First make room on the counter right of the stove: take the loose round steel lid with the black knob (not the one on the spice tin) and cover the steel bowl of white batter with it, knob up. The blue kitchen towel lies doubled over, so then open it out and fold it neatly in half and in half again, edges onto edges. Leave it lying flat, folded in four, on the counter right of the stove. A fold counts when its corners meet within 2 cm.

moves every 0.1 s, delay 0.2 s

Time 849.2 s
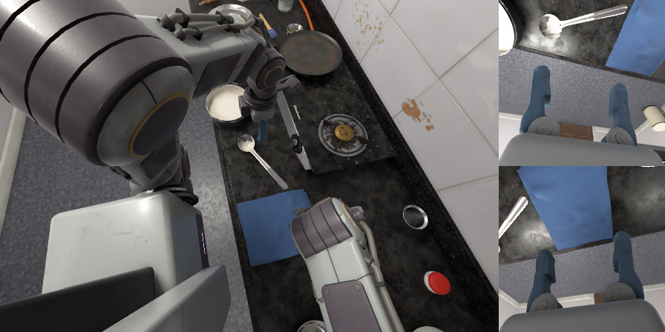C568 R532628259500600500522500403072e530553205 L505611323500600500523500403072e476526275

R508505492500498500500
R517510484500496500500
R525515476500493500496
R533520469500491500500
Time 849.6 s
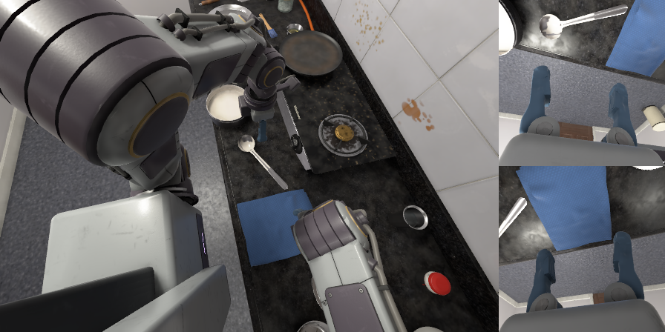C568 R535630255500600500525500403072e531553203 L505611323500600500523500403072e476526275

R539523464500490500494
R542525461500489500500
R543526459500489500500
R543526459500488500500
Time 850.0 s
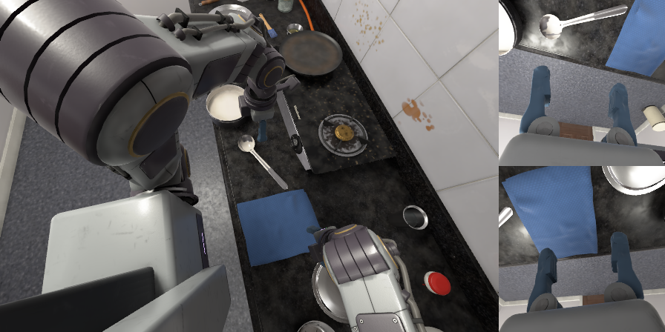C568 R548638244500600500537500407066e537556194 L505611323500600500523500403072e476526275

R543526459500488499496
R542526460500488499500
R540528462500488499496
R536531466499487499500
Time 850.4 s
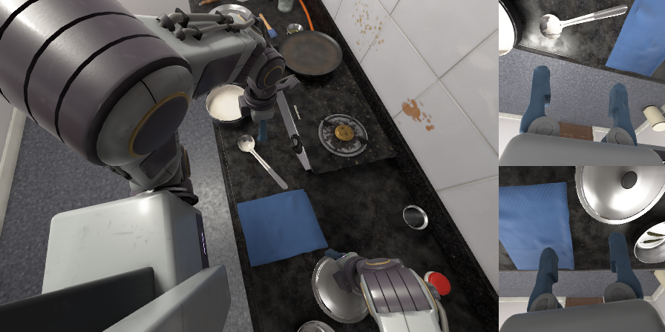C568 R561646232500600501548501412062e541559186 L505611323500600500523500403072e476526275

R532534470499487499495
R526535476500487499500e509523495
R520533481500488499500e508523497
R514527487500490499500
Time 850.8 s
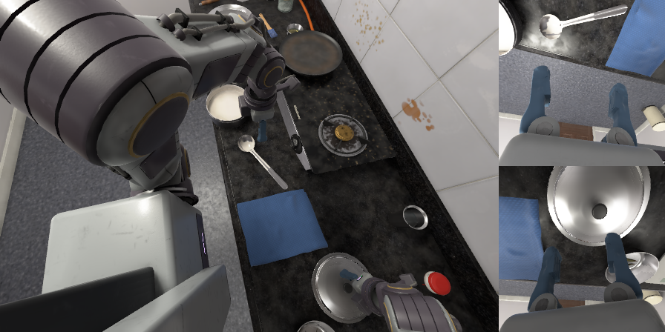C568 R572657221500600500561500420054e544566183 L505611323500600500523500403072e476526275

R509519492500493500500
R505510496500496500500
hold
R501501500
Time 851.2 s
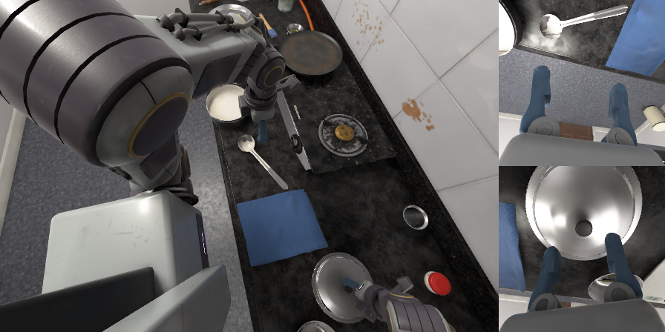C568 R576664217500600500568500427054e545571183 L505611323500600500523500403072e476526275

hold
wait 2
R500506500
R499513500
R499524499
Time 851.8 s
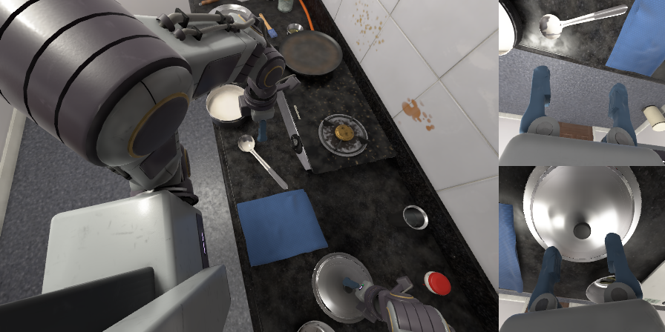C568 R576665217500600500568500427054e545571183 L505611323500600500523500403072e476526275

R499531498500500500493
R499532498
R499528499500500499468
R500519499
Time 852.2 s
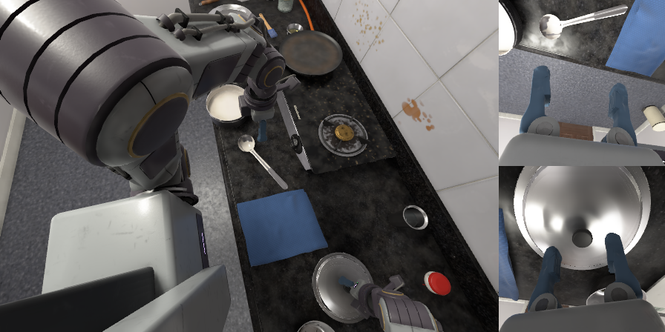C568 R575675217499600500568500427047e547578185 L505611323500600500523500403072e476526275

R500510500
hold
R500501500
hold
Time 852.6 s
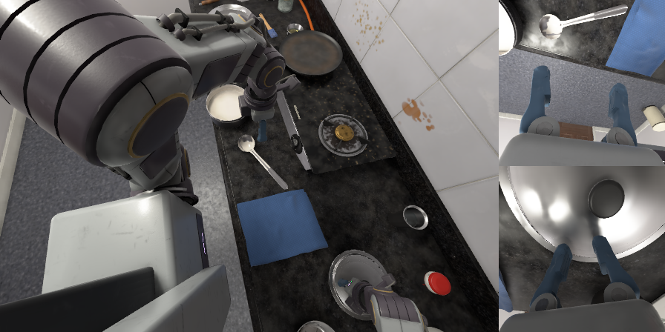C568 R575678217500600500568500427022e547581186 L505611323500600500523500403072e476526275

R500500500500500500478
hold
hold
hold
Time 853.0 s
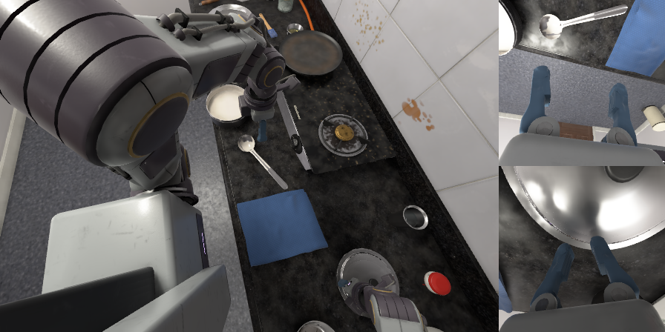C568 R575679217500600500568500427012e547581186 L505611323500600500523500403072e476526275

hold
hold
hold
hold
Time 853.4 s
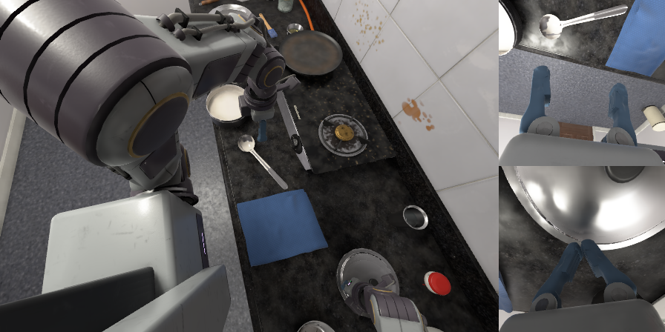C568 R575679217500600500568500427000e547581186 L505611323500600500523500403072e476526275

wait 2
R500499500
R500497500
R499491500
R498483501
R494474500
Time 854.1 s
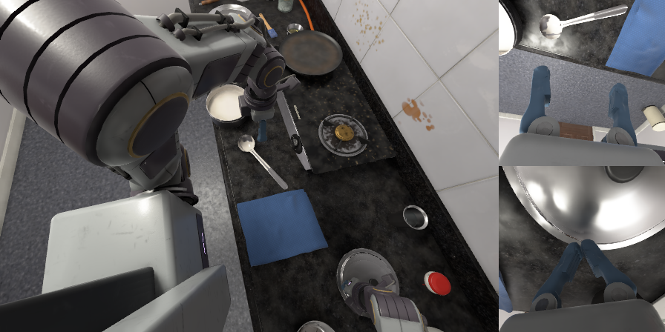C568 R575678217500600500568500427000e547580185 L505611323500600500523500403072e476526275

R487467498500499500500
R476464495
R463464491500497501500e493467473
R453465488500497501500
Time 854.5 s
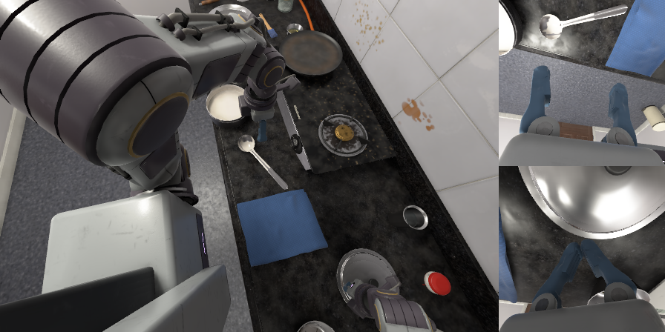C568 R572668216501600500569499427000e546572182 L505611323500600500523500403072e476526275

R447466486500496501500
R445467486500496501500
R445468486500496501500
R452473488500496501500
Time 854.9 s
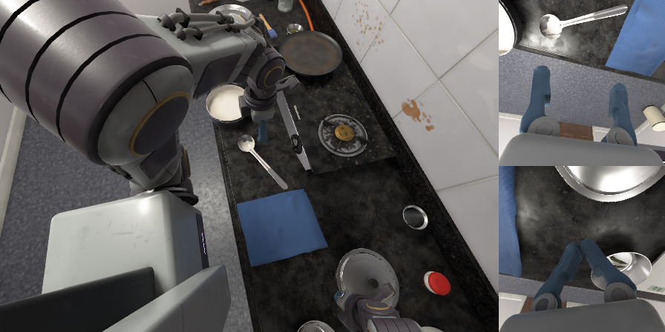C568 R558658213501600500571500430000e542561172 L505611323500600500523500403072e476526275

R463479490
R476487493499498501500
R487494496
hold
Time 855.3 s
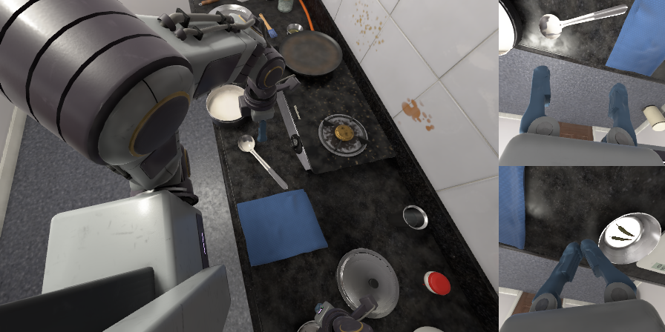C568 R543649209501600501574500433000e537554166 L505611323500600500523500403072e476526275

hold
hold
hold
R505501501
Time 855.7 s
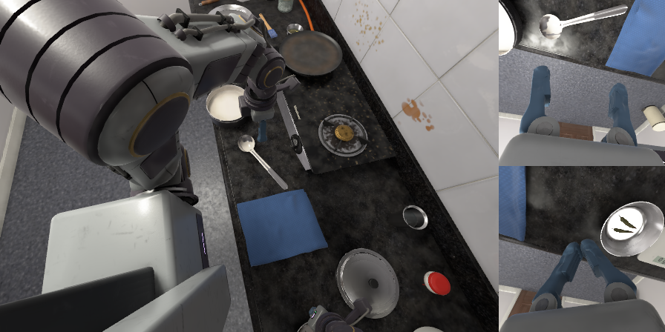C568 R540648208500600500574500433000e537553166 L505611323500600500523500403072e476526275

R512503503500501500512
R524506505
R535509508500502500525e509514508
R547512510500503500500e511517513
R554514512500503500528
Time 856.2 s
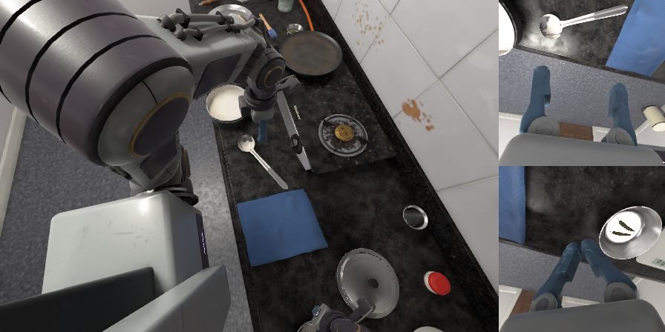C568 R545649210500600500574500432006e539555168 L505611323500600500523500403072e476526275

R559515512500503499500
R561516513501503499523
R561517513501503499500
R560518513500503499509
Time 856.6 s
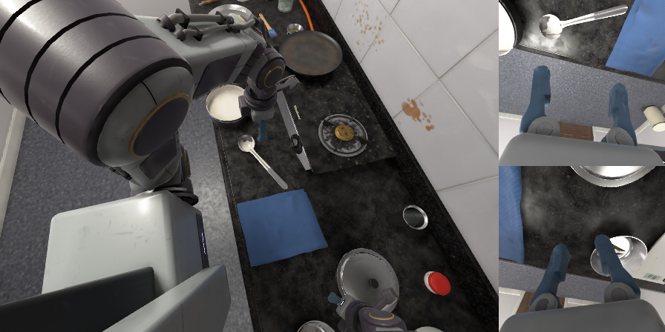C568 R563654213499600499571500430041e543562175 L505611323500600500523500403072e476526275

R556520512500503499500
R552523512
R544526510
R536525508
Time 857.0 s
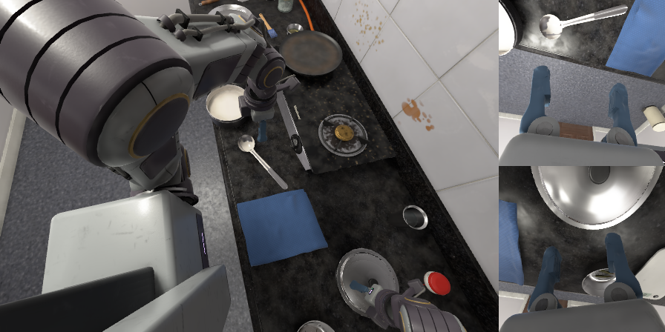C568 R582660217498600500569501427054e545573188 L505611323500600500523500403072e476526275

R526521506
R518515504
R510509503
R505504502
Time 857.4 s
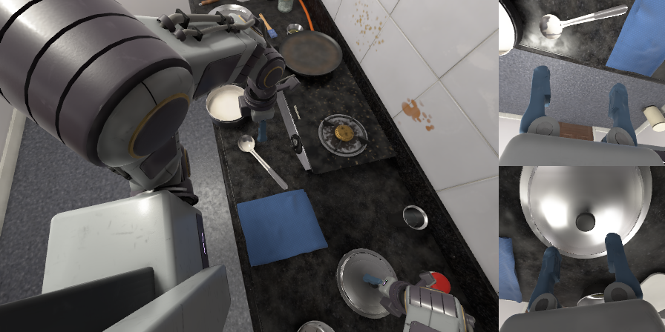C568 R595668220499600500568501427054e544586197 L505611323500600500523500403072e476526275

hold
hold
hold
hold
